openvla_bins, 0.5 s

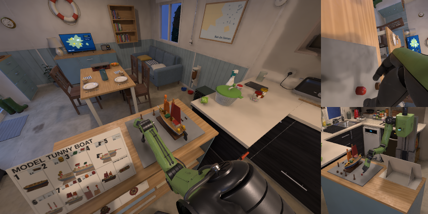R -136 149 813, 22 28 93, -91 -28 30, 26, tips 15 19 124, 15 75 126, 6 43 74, -10 40 66. Base. Head -34 40. Camera 703, 0 -76 -64

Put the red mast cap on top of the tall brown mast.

128 139 152 128 130 129 68 128 128 128 128 128 128 128 128 128 128 128 128 128 128 128 128 128
